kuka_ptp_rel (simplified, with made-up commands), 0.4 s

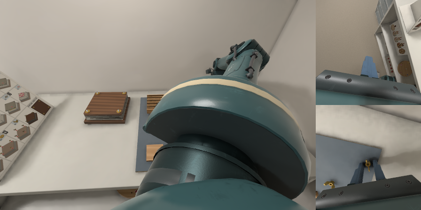R joints 67 101 -122 42 138 -61 -38, 68 -799 23, 0 0 -100, -58 -81 0, 28. L joints 95 67 -88 128 -103 84 62, 428 251 203, 37 -1 -93, -1 -100 0, 0. Torso joints 362. Base. Head -64 40. Camera 66 -77 519, 33 -69 -64, -90 -43 0

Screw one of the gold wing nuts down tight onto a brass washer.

R: PTP_REL {A1 0.26, A2 -0.33, A3 -1.02, A4 -0.26, A5 0.83, A6 0.29, A7 -0.31}
